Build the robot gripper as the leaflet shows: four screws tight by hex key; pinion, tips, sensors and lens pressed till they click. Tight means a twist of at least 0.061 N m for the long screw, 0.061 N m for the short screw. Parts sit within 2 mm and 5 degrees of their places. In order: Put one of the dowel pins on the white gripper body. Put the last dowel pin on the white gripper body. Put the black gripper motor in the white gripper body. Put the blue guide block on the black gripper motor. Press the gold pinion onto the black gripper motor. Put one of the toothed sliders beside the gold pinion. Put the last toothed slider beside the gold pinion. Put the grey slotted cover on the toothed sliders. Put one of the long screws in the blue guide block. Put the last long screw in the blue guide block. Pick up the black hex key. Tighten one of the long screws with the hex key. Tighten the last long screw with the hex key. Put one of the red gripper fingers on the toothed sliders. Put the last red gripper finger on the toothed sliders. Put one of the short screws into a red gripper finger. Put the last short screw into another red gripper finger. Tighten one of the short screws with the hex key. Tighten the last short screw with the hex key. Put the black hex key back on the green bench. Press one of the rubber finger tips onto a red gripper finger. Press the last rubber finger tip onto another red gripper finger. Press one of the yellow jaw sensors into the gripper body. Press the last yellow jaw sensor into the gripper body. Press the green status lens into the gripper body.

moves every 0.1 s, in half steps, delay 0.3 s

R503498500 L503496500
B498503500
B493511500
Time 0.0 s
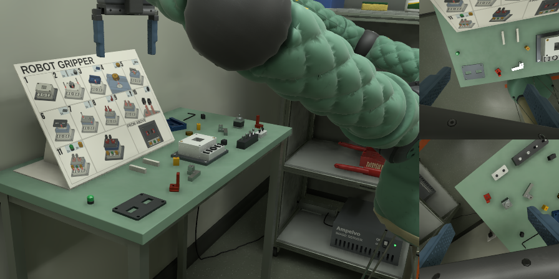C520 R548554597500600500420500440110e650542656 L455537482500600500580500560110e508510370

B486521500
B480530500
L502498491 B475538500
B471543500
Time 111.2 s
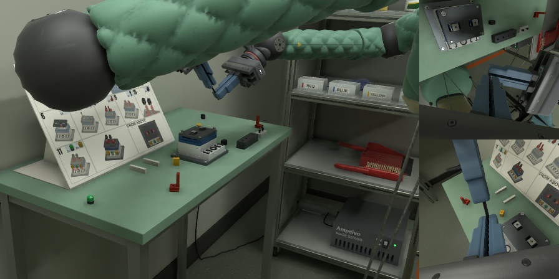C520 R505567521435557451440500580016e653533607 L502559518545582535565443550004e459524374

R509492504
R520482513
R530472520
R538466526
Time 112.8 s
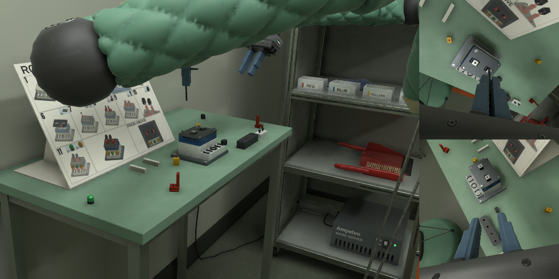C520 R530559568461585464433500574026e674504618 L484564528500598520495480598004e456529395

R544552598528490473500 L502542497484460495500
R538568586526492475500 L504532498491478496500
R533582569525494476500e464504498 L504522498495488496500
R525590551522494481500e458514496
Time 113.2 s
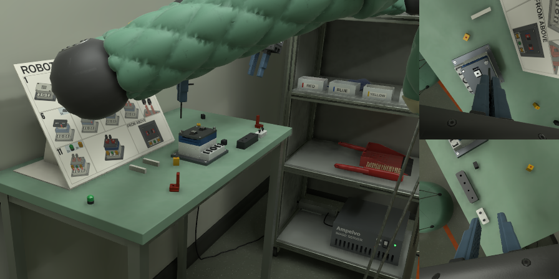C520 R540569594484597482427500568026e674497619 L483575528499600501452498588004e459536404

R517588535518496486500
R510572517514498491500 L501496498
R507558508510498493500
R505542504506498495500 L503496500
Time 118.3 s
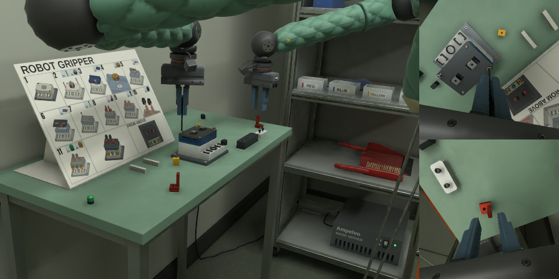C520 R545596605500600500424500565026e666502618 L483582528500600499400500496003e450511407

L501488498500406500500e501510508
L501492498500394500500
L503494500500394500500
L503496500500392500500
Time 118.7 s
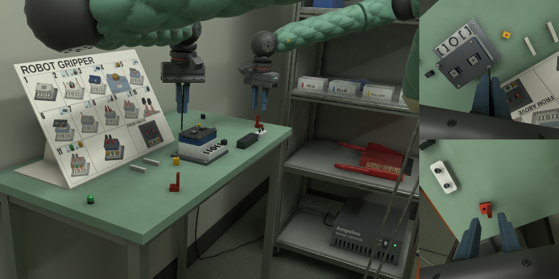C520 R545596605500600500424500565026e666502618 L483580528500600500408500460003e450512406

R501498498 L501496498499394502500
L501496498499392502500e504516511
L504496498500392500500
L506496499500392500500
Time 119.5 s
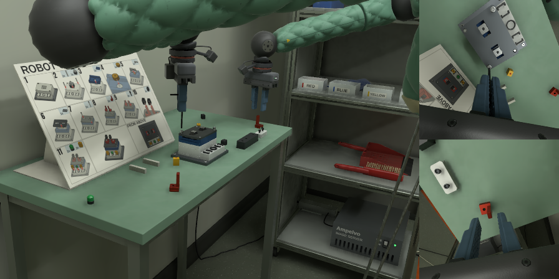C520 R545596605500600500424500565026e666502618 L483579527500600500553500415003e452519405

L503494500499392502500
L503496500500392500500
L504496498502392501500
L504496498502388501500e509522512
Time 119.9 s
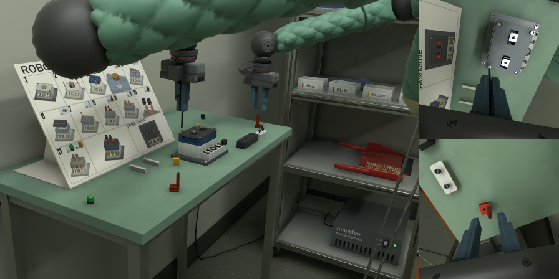C520 R545596605500600500424500565026e666503618 L483579527500600500595500470003e453522404

L503496500500388500500
L502496501500390500500
L504498501500388500500
L504496501500386500500e509526512
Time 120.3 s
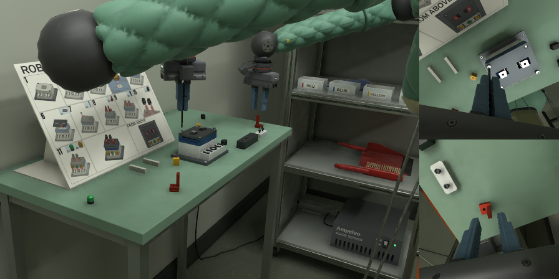C520 R545596605500600500424500565026e666502618 L483578527500600500587500550003e455526404

L504496501500386500500
L503494500502386501500
L503496500502390501500
L503496500500398500500e512526514
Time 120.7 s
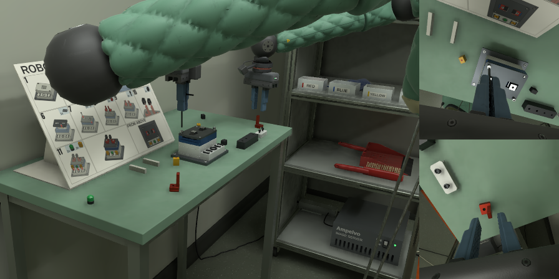C520 R545596605500600500424500565026e666503618 L483578527500600500510500600003e457532404

L503496500500418500500
L502496501499458502500
L503498500499488502500
L503496500500498500500
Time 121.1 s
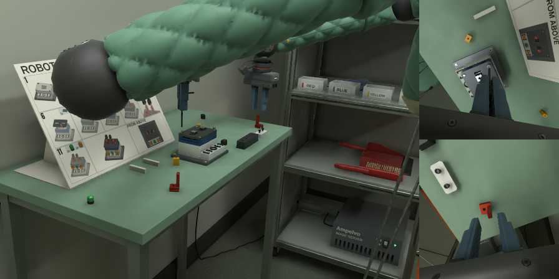C520 R545596605500600500424500565026e666502618 L483578527500600500440500580003e459536404

hold
hold
hold
hold
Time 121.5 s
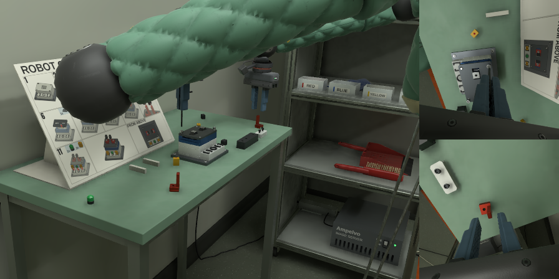C520 R545596605500600500424500565026e666502618 L483578527500600500436500576003e459537404

hold
L503508500
L503520500
L501518498
L501510498
L503508500
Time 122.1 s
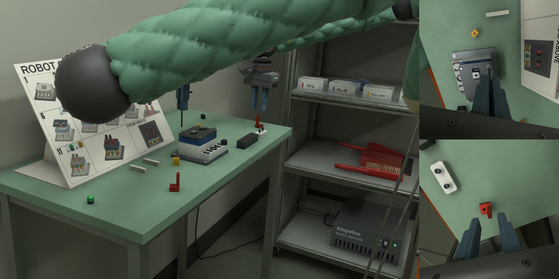C520 R545596605500600500424500565026e666502618 L483580527500600500436500577003e459538404

L503506500
hold
L501508498
hold
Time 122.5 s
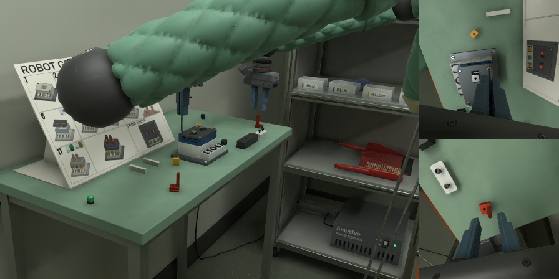C520 R545596605500600500424500565026e666502618 L483582527500600500436500577003e460538404

hold
L503500500
L503494500
L501492498
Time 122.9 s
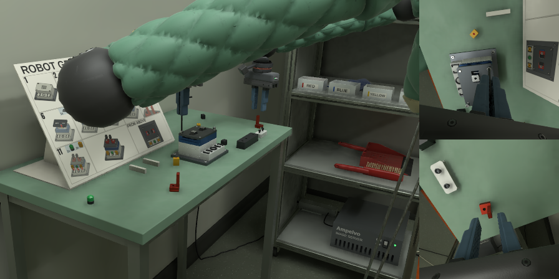C520 R545596605500600500424500565026e665503618 L483582527500600500436500577003e460538404

hold
L502498497
L502504497
L501506498
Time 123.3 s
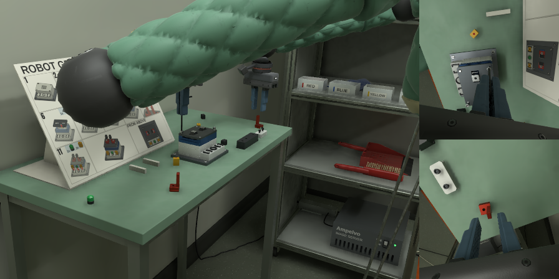C520 R545596605500600500424500565026e666503618 L483581527501600500436500577003e460538404

L501506498
hold
hold
L501500498
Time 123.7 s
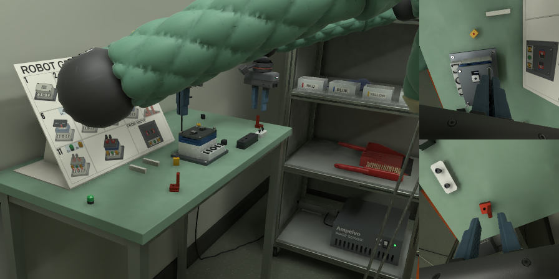C520 R545596605500600500424500565026e666502618 L483582527500600500436500577003e460538403

L501494498
L501492498
hold
L500498497
L500504497
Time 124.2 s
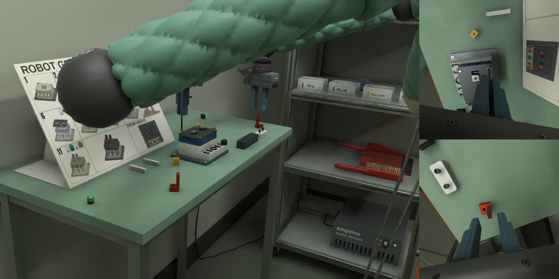C520 R545596605500600500424500565026e666503618 L483581527501600500436500577003e460538403

L500506497
L501506498
L501508498
hold
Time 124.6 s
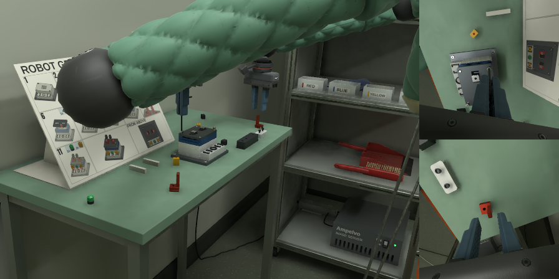C520 R545596605500600500424500565026e666502618 L483582527501600501436500577004e460538403

hold
L500500497
L500494497
L500492497
hold
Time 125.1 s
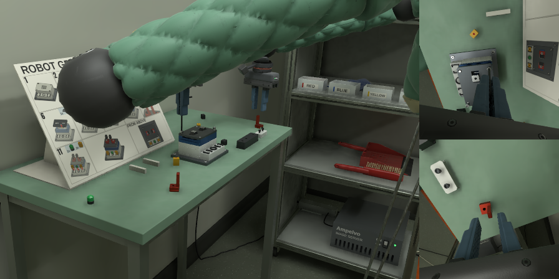C520 R545596605500600500424500565026e665503618 L483582527501600500436500577003e460539403

L500498497
L500504497
L500506497
L500506497
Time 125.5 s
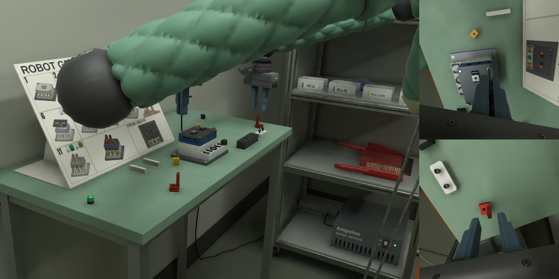C520 R545596605500600500424500565026e666502618 L483581527501600501436500577004e460538403

L500508497
hold
hold
L500500497
L500494497e496496512
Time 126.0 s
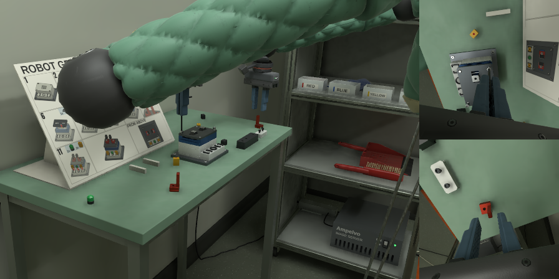C520 R545596605500600500424500565026e665503618 L483582527501600501436500577003e460539403

L500492497
L498492496
L500498497
L500504497
L500506497
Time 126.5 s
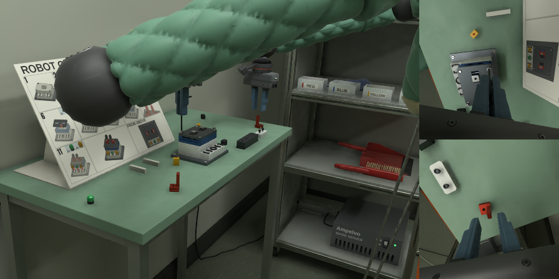C520 R545596605500600500424500565026e666503618 L483581527501600500436500577004e459538403

L500506497
L500508497
hold
hold
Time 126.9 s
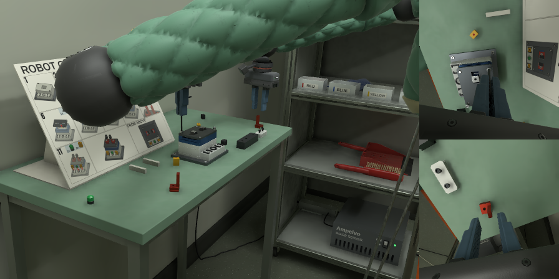C520 R545596605500600500424500565026e666503618 L483582527501600501436500577003e459538403

L500500497
L500494497
L501492498
L502492497
L502498497
L502504497
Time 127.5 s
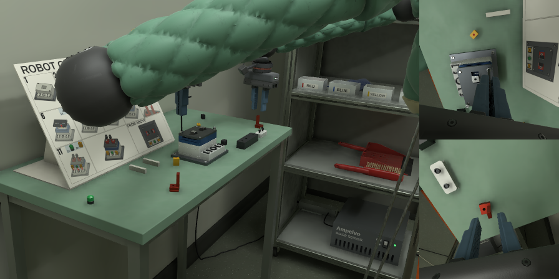C520 R545596605500600500424500565026e666503618 L483581527501600500436500577004e459538403

L501506498
L501506498
L501508498
hold
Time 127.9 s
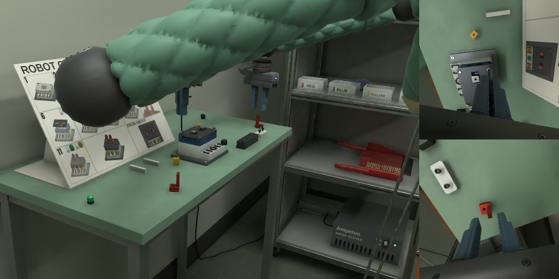C520 R545596605500600500424500565026e666503618 L483582527500600501436499577003e459538403

hold
L501500498
L501494498
L503492500
L506492502
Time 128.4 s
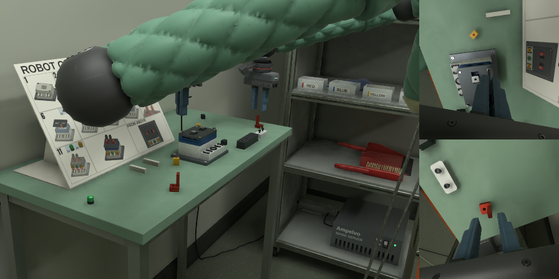C520 R545596605500600500424500565026e666503618 L483582527500600500436500577003e459538403

L506498502
L504504501
L504506501
L504506501
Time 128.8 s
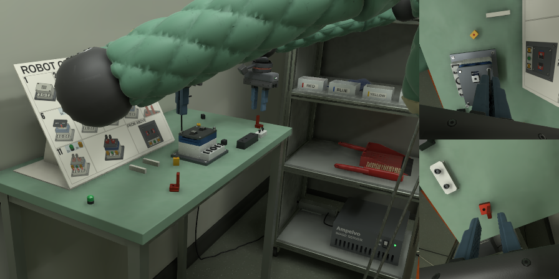C520 R545596605500600500424500565026e666503618 L483581527500600500436500576003e459538404

L504508501
hold
hold
L503500500
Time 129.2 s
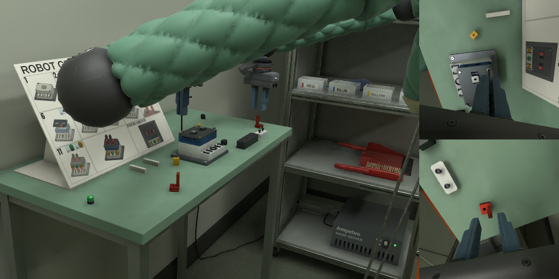C520 R545596605500600500424500565026e666503618 L483582527499600499436500576003e459538404

L504494498
L506492499
L508492503
L508498503
L506504502
L506506502
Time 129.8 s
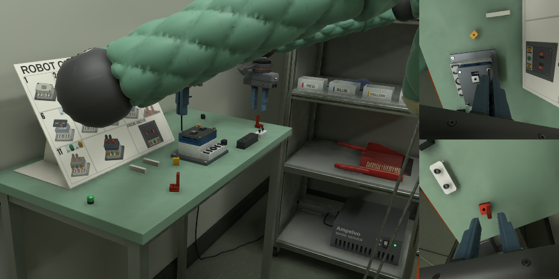C520 R545596605500600500424500565026e666503618 L483581527499600499436500576004e459538404

L506506502
hold
hold
hold
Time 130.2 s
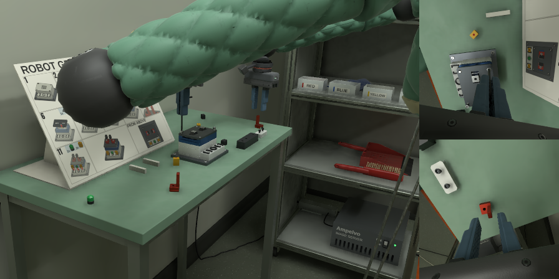C520 R545596605500600500424500565026e666503618 L483582527499600499436500576004e460539404

L503500500
L503494500
L504492498
L502492497
L502498497
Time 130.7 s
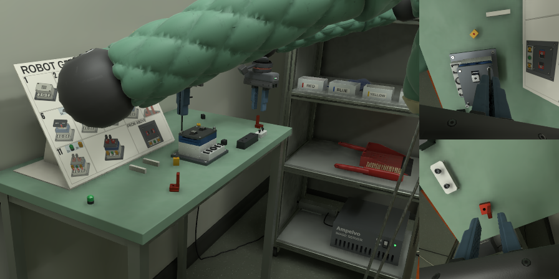C520 R545596605500600500424500565026e666503618 L483582528500600499436500577004e460539404

L504504498
L504506498
L504506498
hold
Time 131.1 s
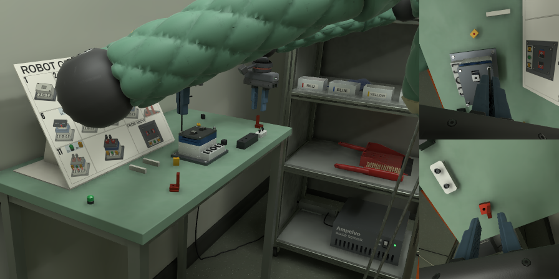C520 R545596605500600500424500565026e666503618 L483581527500600500436500577003e460539403

hold
L503500500
L503494500
L502492497
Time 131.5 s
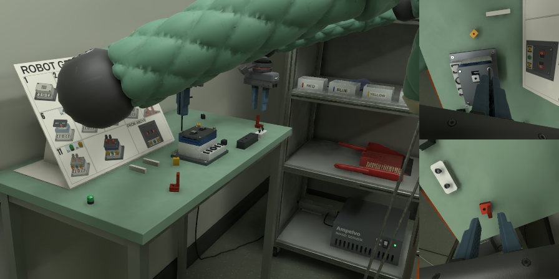C520 R545596605500600500424500565026e666503618 L483582527499600501436499577003e460539403

hold
L502500497
L502504497
L502506497
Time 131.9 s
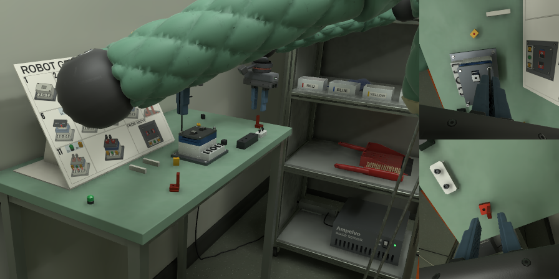C520 R545596605500600500424500565026e666503618 L483581527500600501436500577003e460539403

L502506497
hold
hold
L502500497
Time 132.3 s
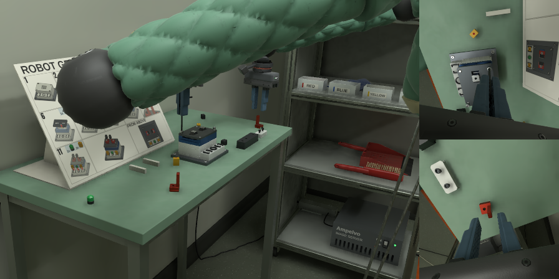C520 R545596605500600500424500565026e666503618 L483582527500600501436499577004e460539403

L502492497
L502484497e496494515
L502478497
L503482500
hold
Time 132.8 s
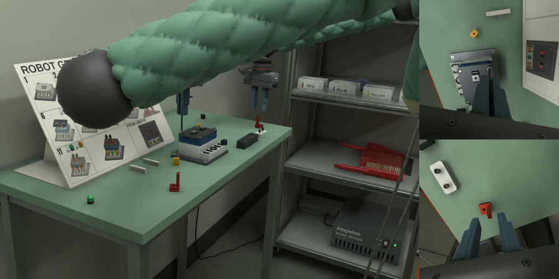C520 R545596605500600500424500565026e666503618 L483580527500600500436500576004e459538403

hold
L503498500
hold
hold
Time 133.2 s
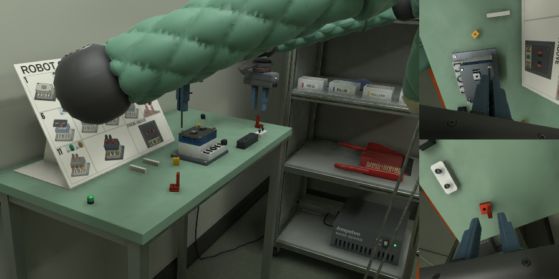C520 R545596605500600500424500565026e666503618 L483579527500600500436500577003e459537404

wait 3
L502504501
L502512501
L502514501
L502510501
L501508498
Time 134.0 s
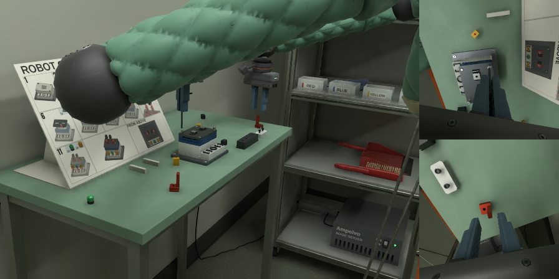C520 R545596605500600500424500565026e666503618 L483580527500600500436500577003e459538404

L501506498
hold
hold
L501498498
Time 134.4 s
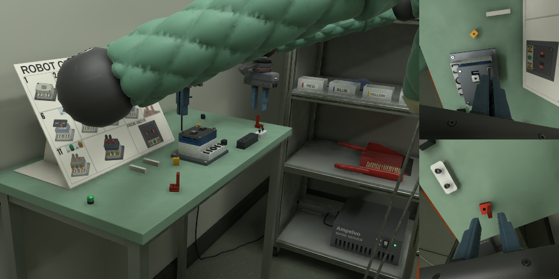C520 R545596605500600500424500565026e666503618 L483582527500600500436500577004e459538404

L501492498
hold
hold
L501498498
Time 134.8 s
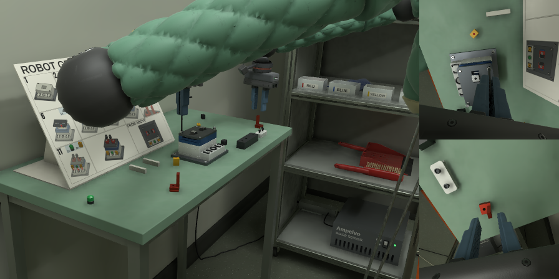C520 R545596605500600500424500565026e666503618 L483581527501600500436500577003e459538404

L501502498
L501506498
hold
L501506498
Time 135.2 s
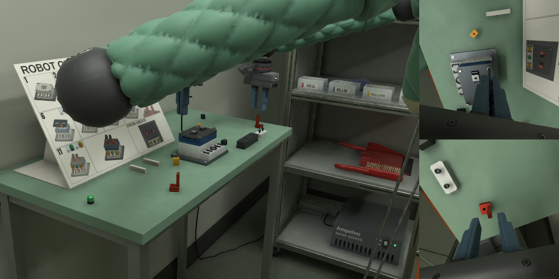C520 R545596605500600500424500565026e666503618 L483582527500600500436500577003e459538403

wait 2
L501498498
L501492498
L500492497
hold
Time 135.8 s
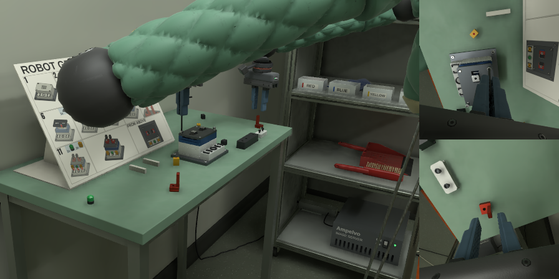C520 R545596605500600500424500565026e666503618 L483582527500600500436500577003e460538404

L500498497
L500502497
L500506497
L500506497
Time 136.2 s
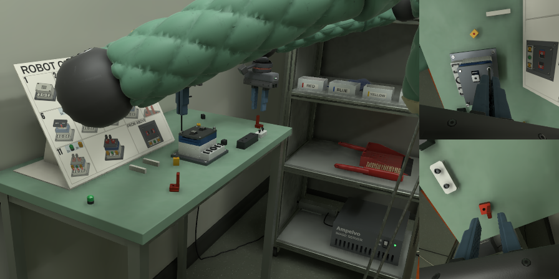C520 R545596605500600500424500565026e666503618 L483581527501600501436500577004e459538403

hold
hold
L500498497
L500492497
hold
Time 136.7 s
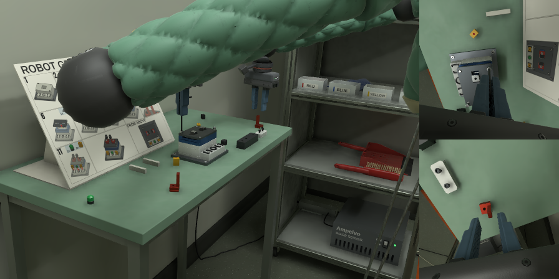C520 R545596605500600500424500565026e666503618 L483582527501600501436500577003e460538403

hold
L500498497
L500502497
L500506497
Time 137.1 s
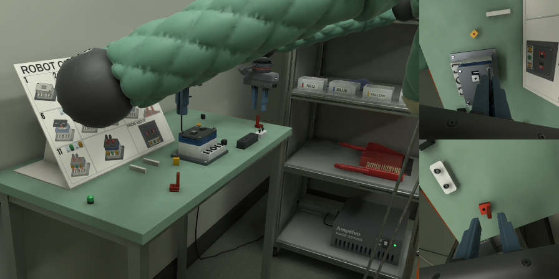C520 R545596605500600500424500565026e666503618 L483581527501600500436500577004e460538403

L500506497
hold
hold
L500498497
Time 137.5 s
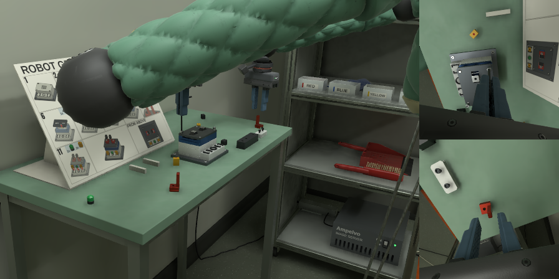C520 R545596605500600500424500565026e666503618 L483582527501600501436500577004e460538403

L500492497
hold
hold
L501498496
L500502497
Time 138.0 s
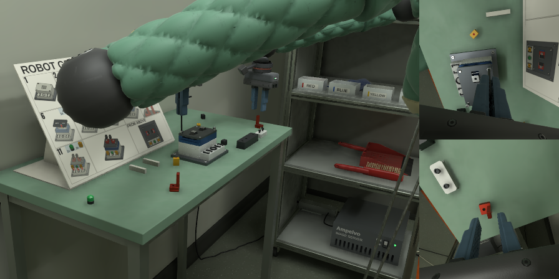C520 R545596605500600500424500565026e666503618 L483581527501600500436500577004e460538403

L500506497
L500506497
hold
hold
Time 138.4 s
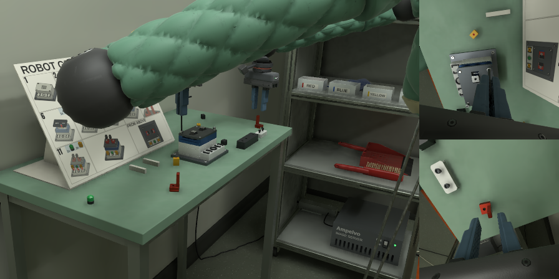C520 R545596605500600500424500565026e666503618 L483582527501600501436500577004e460538403

L500498497
L500492497
hold
hold
L501498496
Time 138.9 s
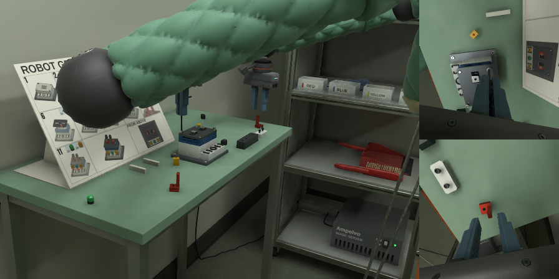C520 R545596605500600500424500565026e666503618 L483581527501600500436500577004e460539403

L500502497
L500506497
L500506497
hold
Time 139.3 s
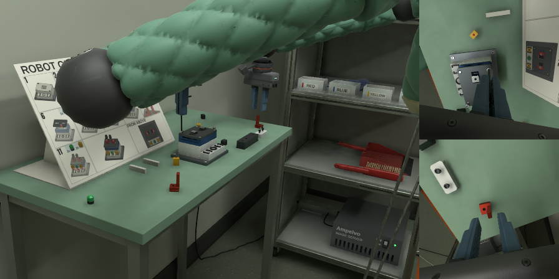C520 R545596605500600500424500565026e666503618 L483582527501600501436500577004e460538402

hold
L500498497
L500492497e498496513
L502492497
L504492498
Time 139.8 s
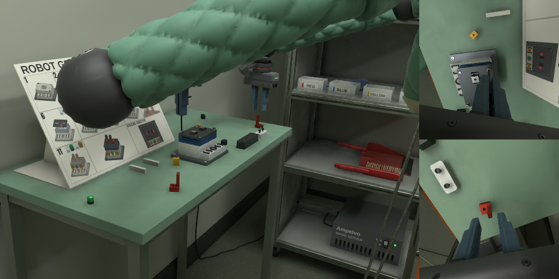C520 R545596605500600500424500565026e666503618 L483582527501600501436500577004e460539403

L504498498
L504504498
L504506498
L504506498
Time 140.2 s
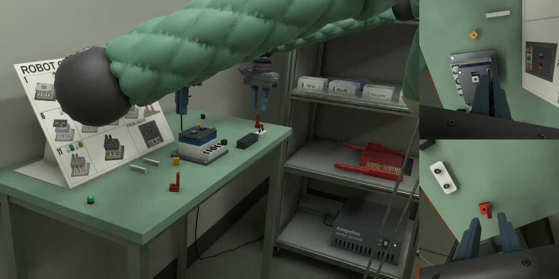C520 R545596605500600500424500565026e666502618 L483581527500600501436500577004e459538403

hold
hold
L501498498
L501492498
L504492498
